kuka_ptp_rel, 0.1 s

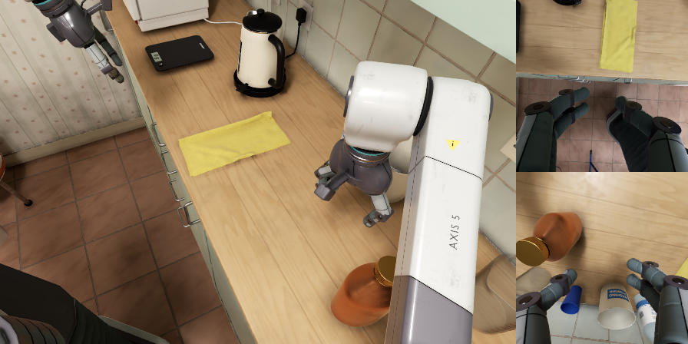R joints 104 94 -76 97 -94 106 122, 423 -572 240, 11 -9 -99, 52 86 -2, 66, tips 0 -42 146, 12 40 147, -12 41 147. L joints 105 20 -76 80 -90 89 -74, 568 -40 280, 24 -24 -94, -71 -71 0, 33, tips 0 26 146, 12 -24 146, -12 -24 146. Torso joints 268. Camera 88 -501 700, 59 16 -79, 31 -95 3

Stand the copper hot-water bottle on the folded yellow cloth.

R: PTP_REL {A1 -0.21, A2 2.67, A3 0.49, A4 -0.12, A5 -0.03, A6 0.02, A7 -2.81}
R: GRIP(66.0)
L: GRIP(33.6)
